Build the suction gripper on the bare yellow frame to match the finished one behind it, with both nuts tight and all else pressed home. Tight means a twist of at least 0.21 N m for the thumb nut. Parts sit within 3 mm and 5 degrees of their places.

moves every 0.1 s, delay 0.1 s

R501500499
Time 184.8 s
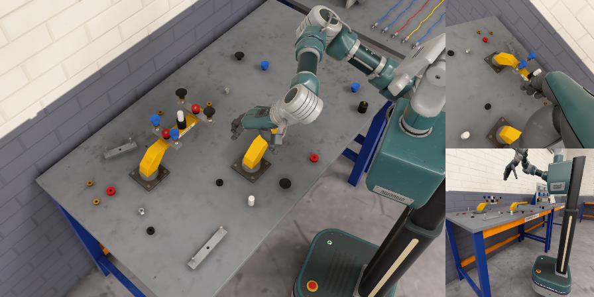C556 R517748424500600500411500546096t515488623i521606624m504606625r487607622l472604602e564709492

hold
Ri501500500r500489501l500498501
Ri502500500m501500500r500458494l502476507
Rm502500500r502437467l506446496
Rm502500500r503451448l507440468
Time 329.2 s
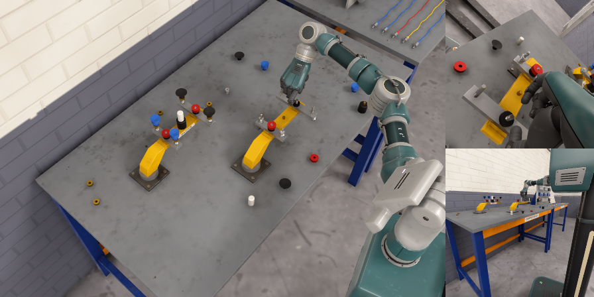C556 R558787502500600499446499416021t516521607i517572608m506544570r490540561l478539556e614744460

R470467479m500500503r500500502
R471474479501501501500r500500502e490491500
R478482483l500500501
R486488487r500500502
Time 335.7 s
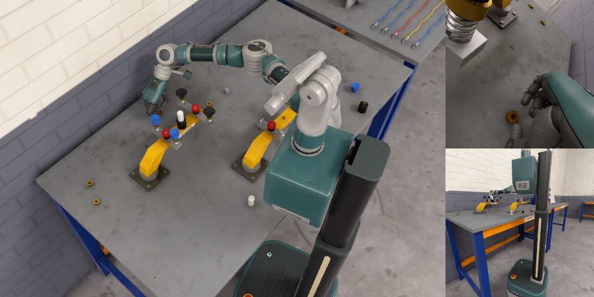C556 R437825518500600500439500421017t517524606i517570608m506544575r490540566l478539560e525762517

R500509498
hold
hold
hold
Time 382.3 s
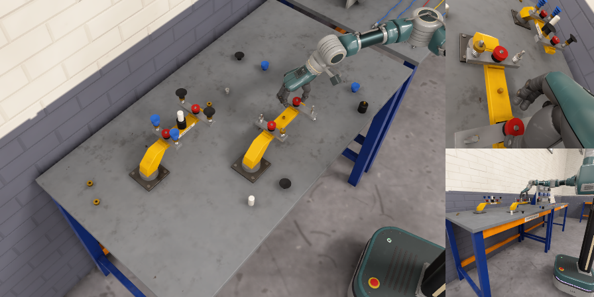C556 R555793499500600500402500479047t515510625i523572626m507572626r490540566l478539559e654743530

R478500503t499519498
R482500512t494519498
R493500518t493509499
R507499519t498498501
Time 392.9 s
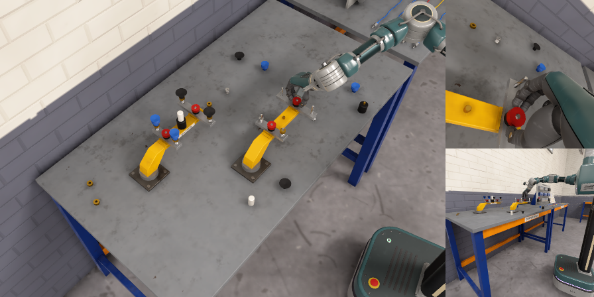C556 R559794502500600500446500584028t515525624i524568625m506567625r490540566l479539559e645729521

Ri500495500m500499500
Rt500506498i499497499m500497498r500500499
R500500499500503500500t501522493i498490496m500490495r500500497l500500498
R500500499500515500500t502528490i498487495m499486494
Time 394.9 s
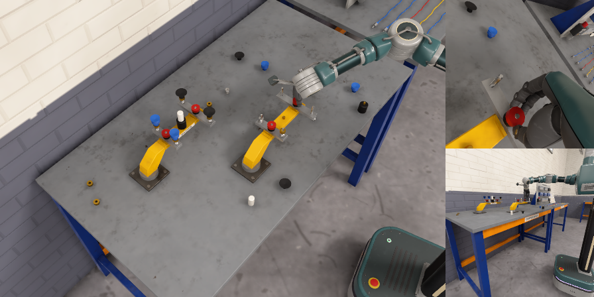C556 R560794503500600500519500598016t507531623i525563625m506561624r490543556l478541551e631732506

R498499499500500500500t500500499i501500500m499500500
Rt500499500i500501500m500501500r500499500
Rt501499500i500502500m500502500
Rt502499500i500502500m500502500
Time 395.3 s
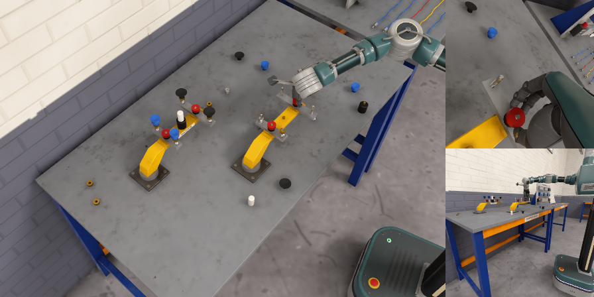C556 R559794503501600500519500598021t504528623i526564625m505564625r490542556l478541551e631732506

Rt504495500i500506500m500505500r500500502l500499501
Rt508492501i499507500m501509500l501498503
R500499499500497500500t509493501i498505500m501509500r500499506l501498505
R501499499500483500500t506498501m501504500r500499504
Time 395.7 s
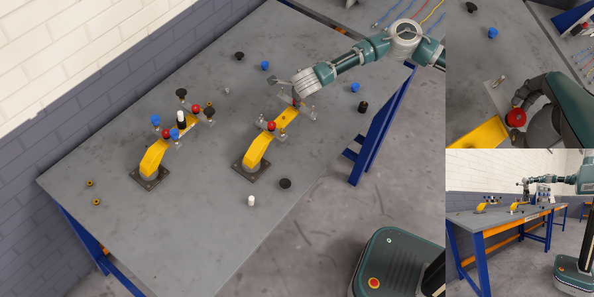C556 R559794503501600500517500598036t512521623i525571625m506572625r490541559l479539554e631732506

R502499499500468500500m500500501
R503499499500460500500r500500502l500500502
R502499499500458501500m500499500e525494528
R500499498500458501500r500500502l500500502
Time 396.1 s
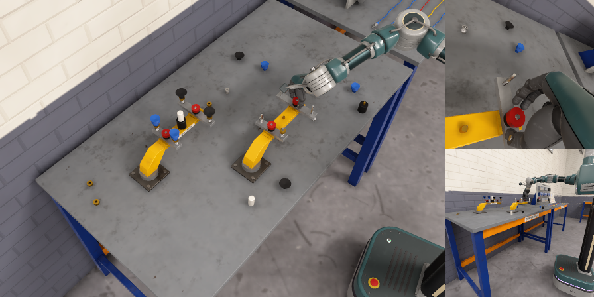C556 R559794503501600500472500596036t515521624i524571625m506573626r490541563l479539557e638730514

R500500498500461500500r500500502l500500502
R500500498500475500500r500500502e517499515
hold
R500499498
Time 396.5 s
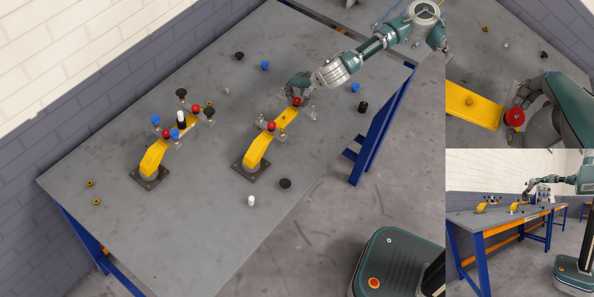C556 R559794503500600501433500574036t515521624i524571625m506572625r490541565l478539559e648729524

R500499498500500500500
R501499499
hold
hold
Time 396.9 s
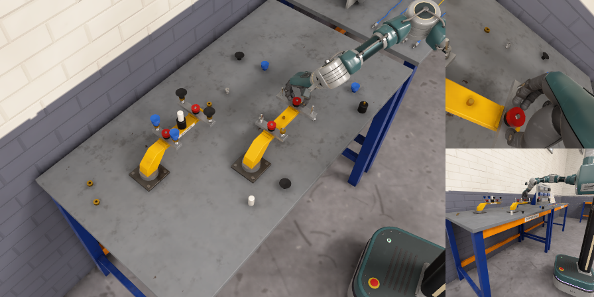C556 R559794503500600500433500574036t515521624i524571625m506572625r490541565l478539559e648729524

hold
R500500498500510500500t500504500i500496500m500495500
R499500498500519500500
R499500497500515500500i500496500m500495500
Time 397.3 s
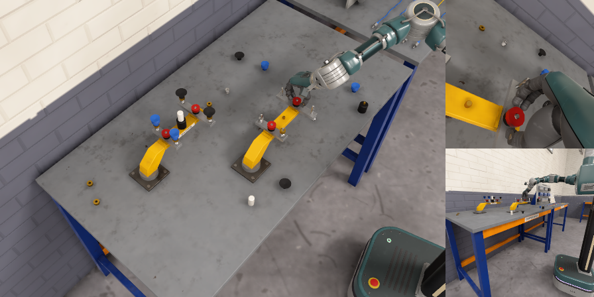C556 R559794503500600500443500582029t515524624i524568625m506568625r490541565l478539559e645729522

Rt500503500i500496500m500495500
Ri500496500m500495500
Rt500503500i500496500m500501500
Rt500499500i499500500m500499499
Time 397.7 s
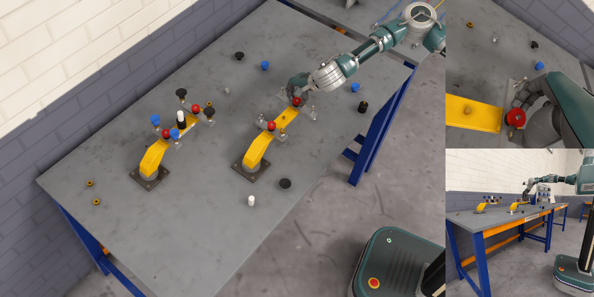C556 R559794503500600500448500585025t515526624i524565625m506566626r490541565l478539559e644729521

R500500498500502500500t501514497i498494498m500492497r500500499l501500499
R500500499500514500500t503525492i498488496m499485495r500500497l501500497
R501500499500528500500t503527490i498486495m499486494
R500500499500535500500t504527490m499486494r500500497l501500497e476504475
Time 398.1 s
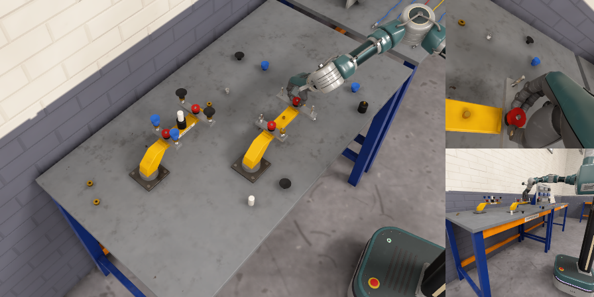C556 R559794502500600500466500594020t512528624i524563625m506564625r490541563l479539557e640730517

R500499499500533500500t507530489i497485495m499485494r500500497
R501499499501521500500t511534486i497484494m499482492l500500498
Rt514537484i497483494m499480491r500500497l500500498
R502499499500502499500t516537483l500500498
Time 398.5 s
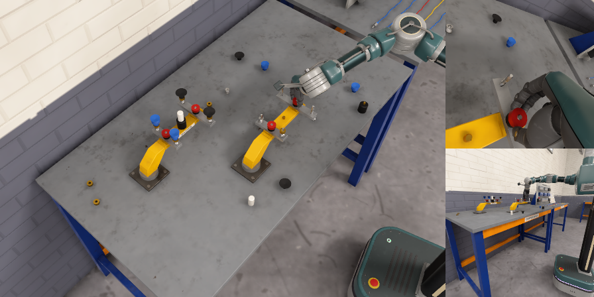C556 R559794502500600500496500600018t506529623i524561624m505564625r490541560l479539554e635731511

Rr500501497l500501498
Rt517537483
R502499499500503500500
R501499499500514500500t518537483i497483493r499501499l500501499
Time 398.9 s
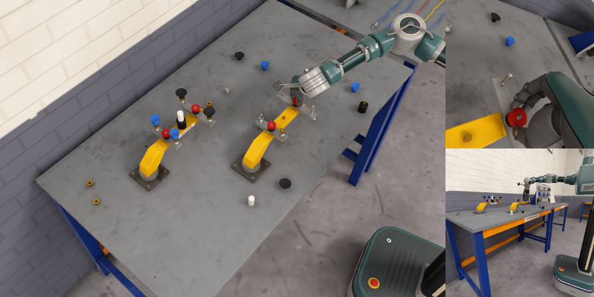C556 R559794502500600500498500600018t507529623i524561625m504564625r490541557l479540552e634731510

R501499499500523500500
R500499498500518500500t519537483l500501499
R500499499500508500500t520536483i495481492m502484492r500501499l500501499
hold
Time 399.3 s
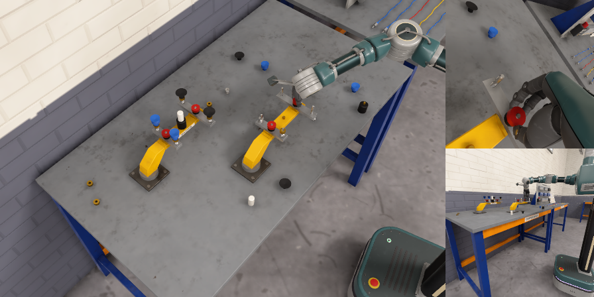C556 R559794502501600500520500598015t506531622i526561625m504561625r490542556l478541551e631733506

hold
Rt516528489i495484494m500487494
R498499499t506510498i498495498m500496498
Rt499500500i500501500m499500500
Rt500499500m500501500
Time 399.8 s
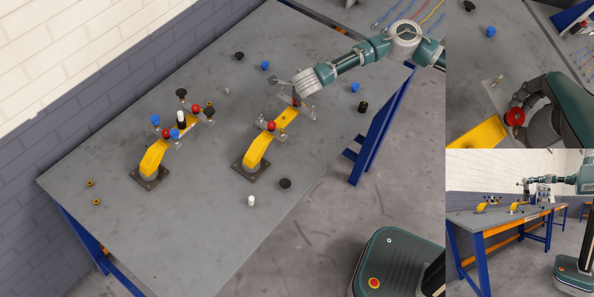C556 R559794502501600500520500598017t506530623i527562625m505562625r490543556l478542551e631734506

Rt501499500i500502500m500501500
Rt502498500i500502500m500502500
Rt503495500i500506500m500505500r500499502l500499501
R500498499t507492501i498508501m501509500
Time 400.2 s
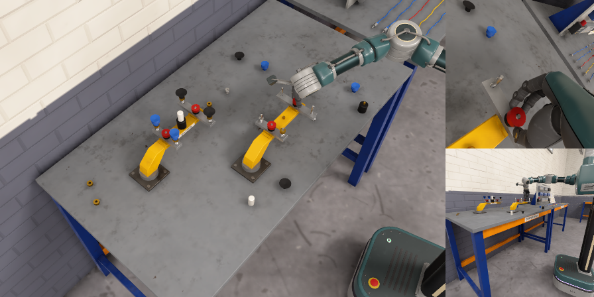C556 R559794503501600500521500598022t505527623i527564625m505565625r490543556l478542551e631734506

R500491499t507494501i497507500m501509499r500498506l501498505
R502483499500499500500t506498501m501504500r500499504l501499504e502489500
R508473500500494500500m501500500e509482508
R515470503500488500500r500500502l500499504e518480519
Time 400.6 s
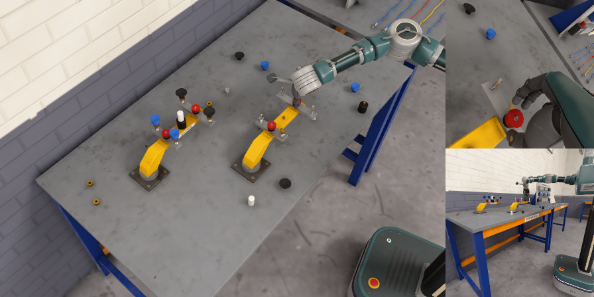C556 R559789503501600500519500598037t514521624i524572625m506574625r490541561l478540555e633729507

R526483507500479500500e530484533
R533501509500471500500t501500500r500500502
R531519508500467500500r500500502l501500502
R523528505500467500500i499500500r500500502
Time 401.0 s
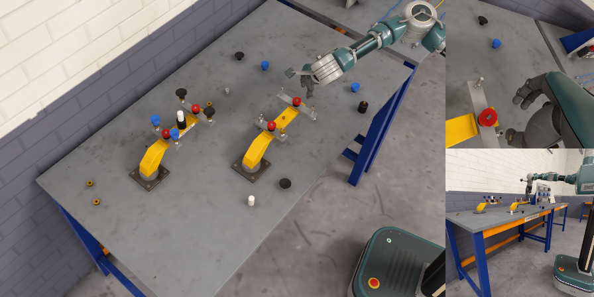C556 R569784505500600500491500600037t514521624i524572625m506573625r490541563l478539559e644724519

R515534502500467500500r500500502e530515526
R511536501500467500500e528516522
R510538501500469500500e526516519
R509537501500472500500
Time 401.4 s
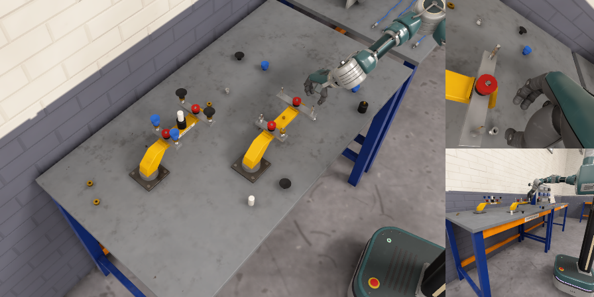C556 R576798507500600500445500584037t515521624i523573625m506573625r490541566l479539560e658730531

R507530501500479500500
R505522500500487500500
R502512499
R501504499500499501500
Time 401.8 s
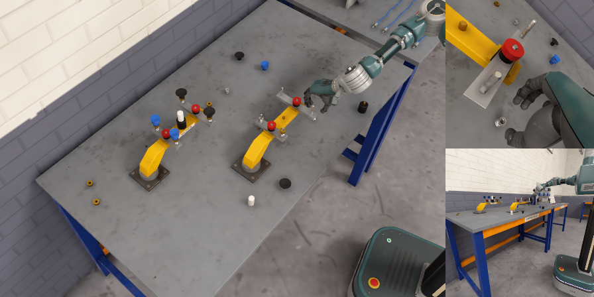C556 R579811508501600500421500561037t515521624i523573625m506573625r490541566l479539560e665737536

hold
hold
R500505499t500502500i500499500m500498500
R500511499t500504500i500497500m500496500
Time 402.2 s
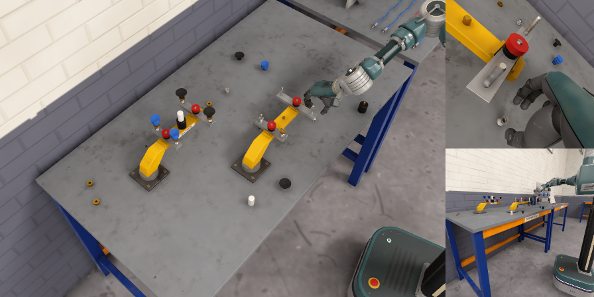C556 R579812508500600500421500561036t515521624i523572625m506573625r490541566l479539560e665737536

R500515499t500504500m500496500
R500514499500500500500t500504500i500497500m500496500
R500514499i500497500
R500512499t501508499i500497500m500497499r500500499l500500499
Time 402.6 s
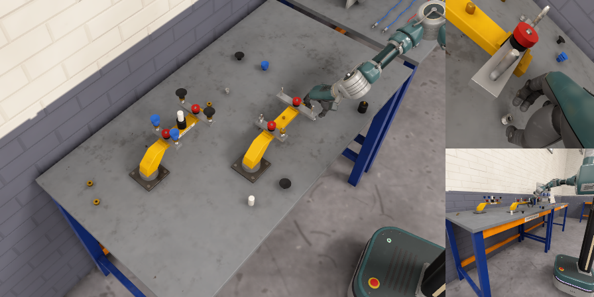C556 R579817508500600500421500561028t515525624i523569625m506568625r490541566l479539560e664740536

R500509498t500501500i500500501m500500501r500499500e496502498
R501506498t500504499i500499500m500498500e498500499
Rt499497500m500501500r500500501
Rt499497501i500499500
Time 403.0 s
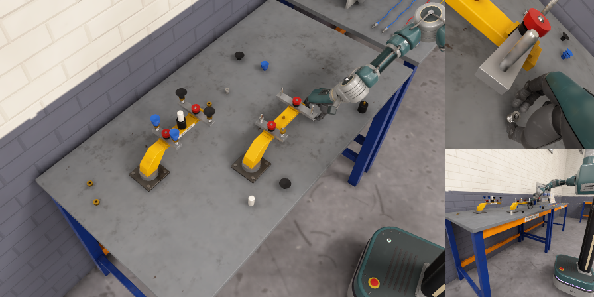C556 R579822508500600500421500561022t516529624i523568625m506566625r490540566l479539559e663741535

R500499499m500501500
hold
Rt500503500i500498500m500498501
Rt500506500i500495500m500496501
R501499499500499500500t500506500i500495500m500495500
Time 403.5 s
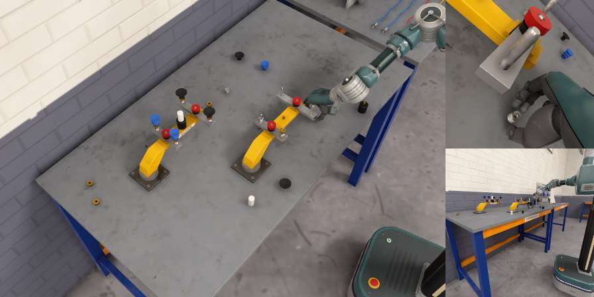C556 R579822508500600500421500561024t515527625i523566625m506566625r490540566l479539559e663742535

Rt500505500i500495500m500494500
Rt500505500i500495500m500494500
R500500498t500505500i500495500m500495500
Rt500501500i500499500m500494500
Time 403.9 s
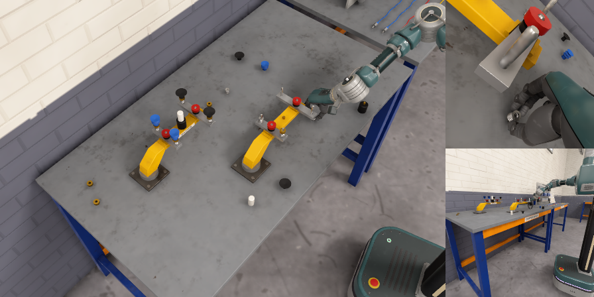C556 R579822508500600500420500561010t515534625i524560626m506558626r490540566l479539559e663742536

Rt501502499i500498499m500499499
Rt501507498i499496499m500498499r500500499
Rt501512496i499494498m500497497r500500497l500501498
Rt501511497m500496498l501500497
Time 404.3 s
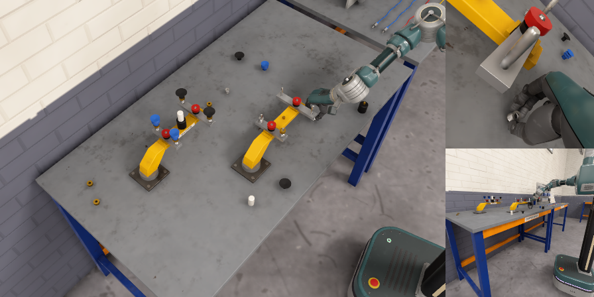C556 R579822508500600500421500561008t515535625i524559626m506557626r490540566l479539559e663742536

R501498499r500500497l501501497
R501491499r500500497l501501498
R500482498500499500500r500500497l500500498
R499470496500494500500r500500497l500500498
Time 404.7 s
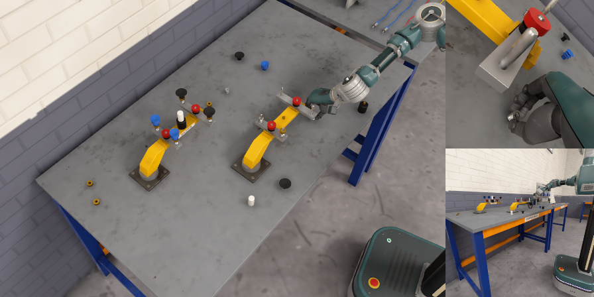C556 R579820508500600500420500561007t515536624i524559626m507557625r490540562l479540555e664740536

R498461493501488500500t501510497i499494498r500500497l500500498
R497453490501481500500l500501498e513475503
R495448488500475500500t501511497m499495498r500501498l500501498e514472502
R494446486500472500500
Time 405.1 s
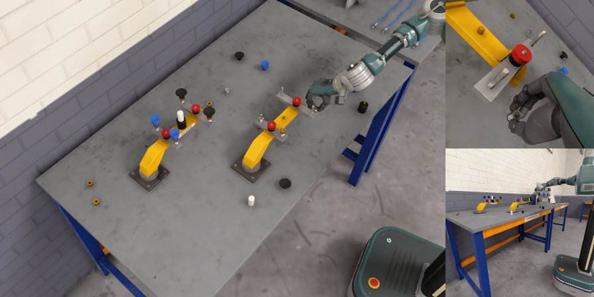C556 R578803505500600501409500542007t515536624i524558626m507557625r490540558l479540553e669730537

R493448483500472500500t501512496i498493498r500501498l500501499
R492455479500476500500r499501499l500501499
R490465477500481500500
R490479477500487500500r500501499
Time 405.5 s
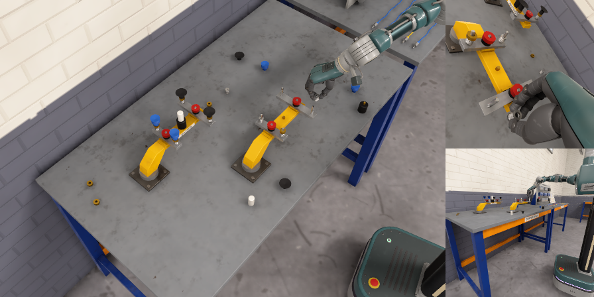C556 R575784499500600500400500510006t515536624i524559626m506557625r490541557l478542551e671724537

R492489481500492500500e490494494
R496496489
hold
R501500498
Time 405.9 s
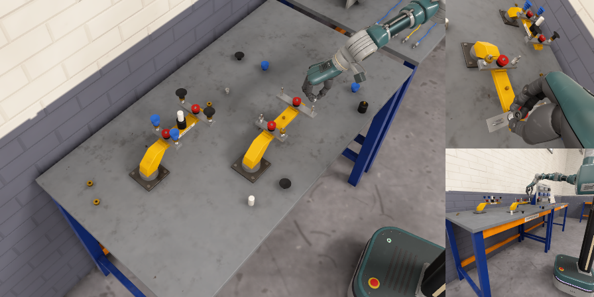C556 R571778492500600501400500496006t515536624i524559626m506557625r490542556l478542551e667721534

hold
R501501498
R501504498499500500500
R501508499498500501500
